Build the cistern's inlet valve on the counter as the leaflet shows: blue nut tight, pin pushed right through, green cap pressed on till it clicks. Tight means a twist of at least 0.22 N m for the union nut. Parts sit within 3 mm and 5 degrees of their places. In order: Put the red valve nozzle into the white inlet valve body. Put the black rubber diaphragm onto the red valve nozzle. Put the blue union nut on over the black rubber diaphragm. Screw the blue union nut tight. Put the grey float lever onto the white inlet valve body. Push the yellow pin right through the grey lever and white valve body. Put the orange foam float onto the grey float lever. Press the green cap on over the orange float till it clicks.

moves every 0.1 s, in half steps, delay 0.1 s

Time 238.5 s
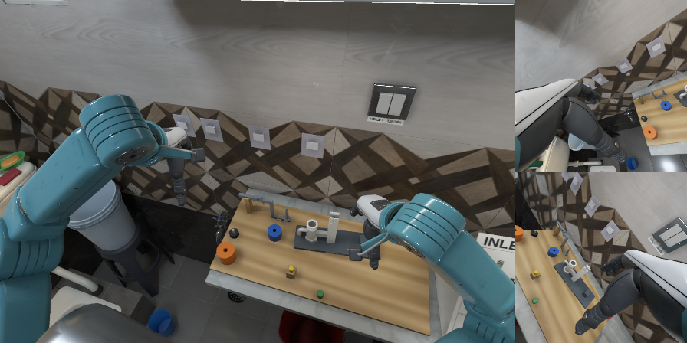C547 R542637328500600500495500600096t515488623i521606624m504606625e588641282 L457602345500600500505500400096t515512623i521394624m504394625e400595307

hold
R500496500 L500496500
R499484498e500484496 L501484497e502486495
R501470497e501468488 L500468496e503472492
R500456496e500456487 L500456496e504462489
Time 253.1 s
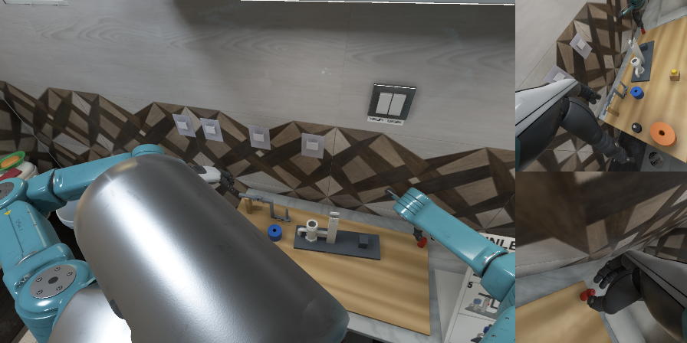C547 R602696359500600500598500519023t515527624i524566625m507564625e596627286 L457656372500600500419500441096t515512623i521394624m504394625e367611339

R501518498t500503500i500496500m500495500
R500508500t500503500i500496500m500495500
Rt500504500i500495500m500495500
Rt500504500i500495500m500495500
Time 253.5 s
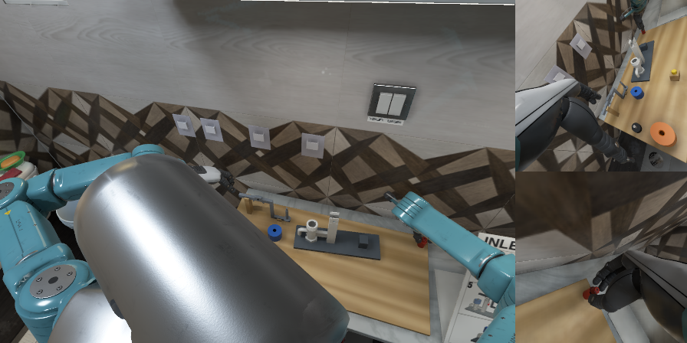C547 R602698359500600500598500519014t515531624i524561625m507558625e596628286 L457656372500600500419500441096t515512623i521394624m504394625e367611339

Rt500504500i500495500m500495500
Rt500504500i500495500m500495500
R500498500t499502500i500495500m500497500
R500482500t499499500i500494500m500500499
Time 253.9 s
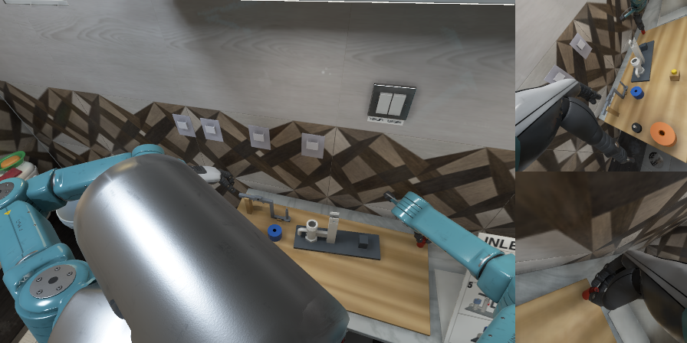C547 R602698359500600500598500519007t515533625i524556626m507554626e596628286 L457656372500600500419500441096t515512623i521394624m504394625e367611339

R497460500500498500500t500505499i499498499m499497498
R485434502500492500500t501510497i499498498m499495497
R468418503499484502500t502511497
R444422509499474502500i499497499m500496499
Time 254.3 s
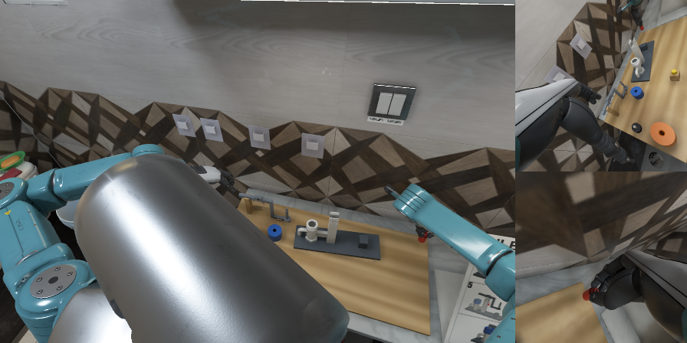C547 R598686359500600500597500525004t515535624i524555625m506553625e598623285 L457656372500600500419500441096t515512623i521394624m504394625e367611339

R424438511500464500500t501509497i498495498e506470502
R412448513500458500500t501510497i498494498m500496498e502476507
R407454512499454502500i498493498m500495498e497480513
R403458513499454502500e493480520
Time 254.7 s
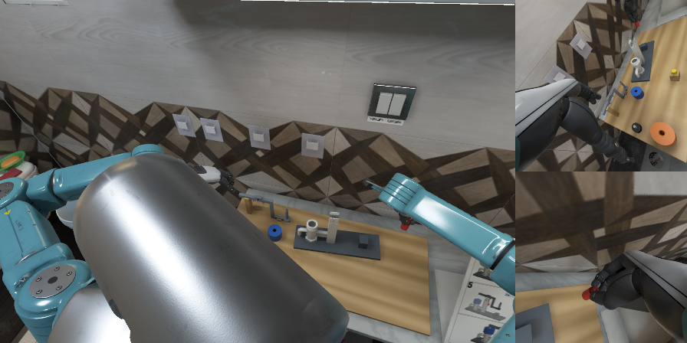C547 R580674361500600500585500552004t516535624i524556626m506552625e599618286 L457656372500600500419500441096t515512623i521394624m504394625e367611339

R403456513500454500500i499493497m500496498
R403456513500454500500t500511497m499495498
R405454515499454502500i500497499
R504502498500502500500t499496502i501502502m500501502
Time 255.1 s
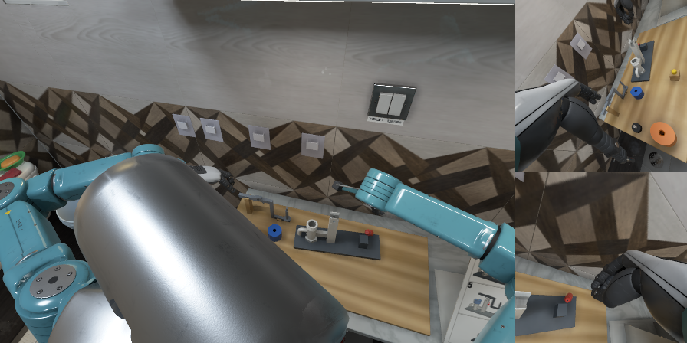C547 R562665364500600500566500575000t516542622i523551624m506549624e597615290 L457656372500600500419500441096t515512623i521394624m504394625e367611339

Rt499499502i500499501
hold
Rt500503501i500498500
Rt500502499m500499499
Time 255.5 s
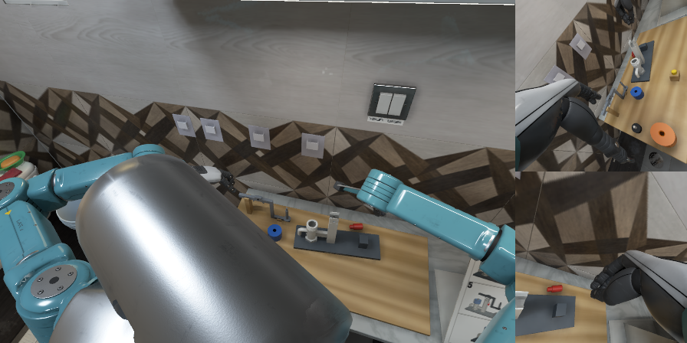C547 R565667363500600500570499572000t516540625i524551625m506550626e597616290 L457656372500600500419500441096t515512623i521394624m504394625e367611339

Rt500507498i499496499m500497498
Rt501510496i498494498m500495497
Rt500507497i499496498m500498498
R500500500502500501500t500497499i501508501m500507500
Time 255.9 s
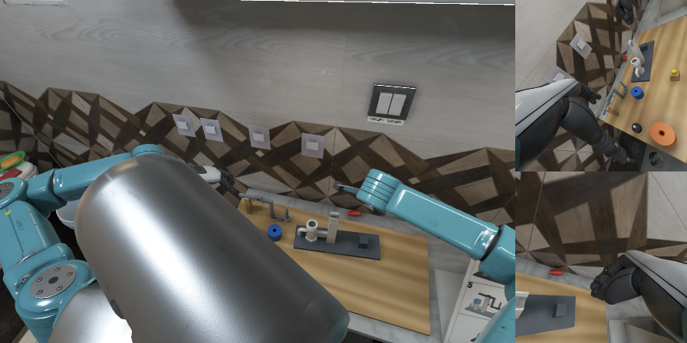C547 R565667363500600500570499572000t516542624i524550625m507549625e597616290 L457656372500600500419500441096t515512623i521394624m504394625e367611339

R500494500t499485501i501515501m501517501
R500484500t499481501i500517501m500515501
R500478500i499514500m500514501
R500478500498500499500i499507499m499507500
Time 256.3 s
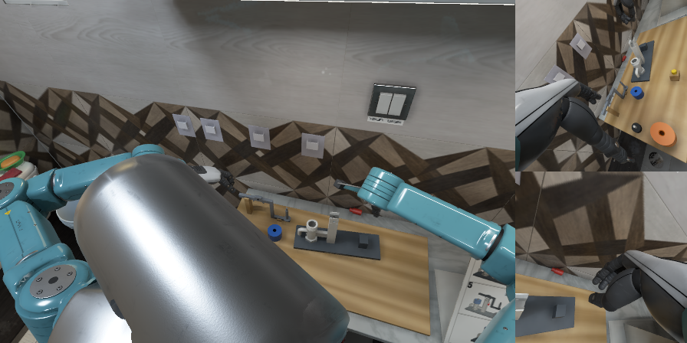C547 R565664363500600501570499571025t515526625i524567626m507566626e597615290 L457656372500600500419500441096t515512623i521394624m504394625e367611339

R500484500i500503499
R500492500
hold
hold
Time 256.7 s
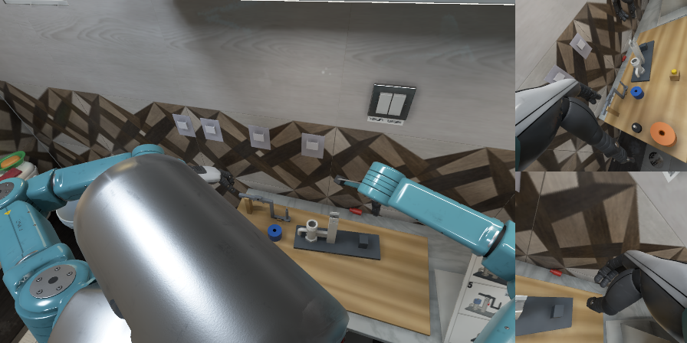C547 R565662363500600500570499572032t515523624i524570625m506570625e597614290 L457656372500600500419500441096t515512623i521394624m504394625e367611339

hold
Ri500502501
Rt500492501i498511502m499491494
Rt500479502i496523502m499478477
Rt501473500i494529499m500476462
Rt501473497i497523497m499485462
Ri498514496m500494476
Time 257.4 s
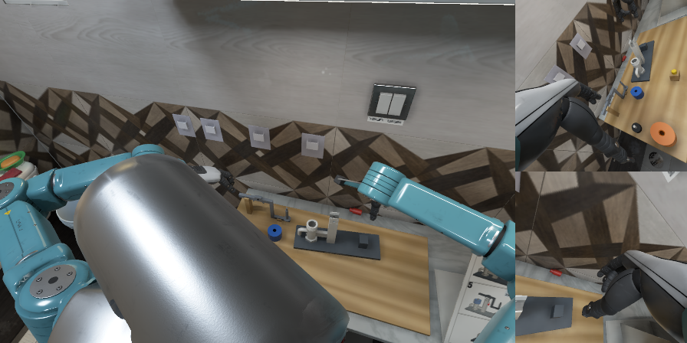C547 R565662363500600500570499572055t515501626i520597627m505546595e597614290 L457656372500600500419500441096t515512623i521394624m504394625e367611339

Ri496506498m501498489
Rm501499494
Rm501500495
hold
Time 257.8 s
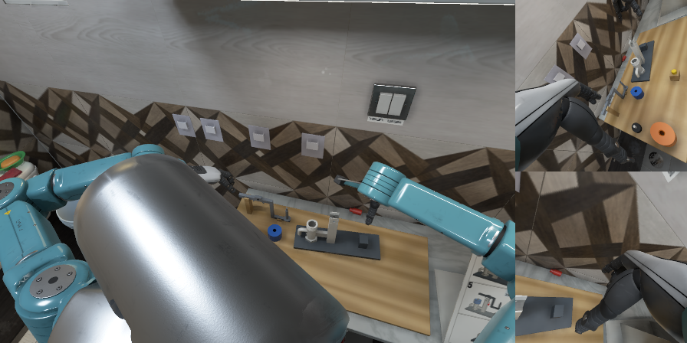C547 R565662363500600500570499572070t516488623i516604624m506543577e597614290 L457656372500600500419500441096t515512623i521394624m504394625e367611339

R499504504500494497500t500510501i500494501e502490501
R496512510501478493500t500516501i500488501e503496497
R493522517502458489500t500516501i500488501e506504490
R492536525505436483500t500513500i500492499e509512481
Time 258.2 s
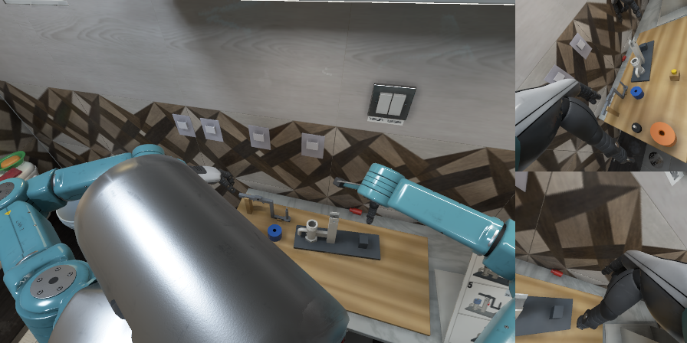C547 R565663365504600501561497579054t516500624i515594627m506543574e598614289 L457656372500600500419500441096t515512623i521394624m504394625e367611339

R491546529504422477500i500492499e511512478
R491550532506416476500t500503500i500501500e510510480
R491552535506414476500t500507500i500496500m500500499e509508484
R492552533506412476500t500502500i500498500m500501500e505504491
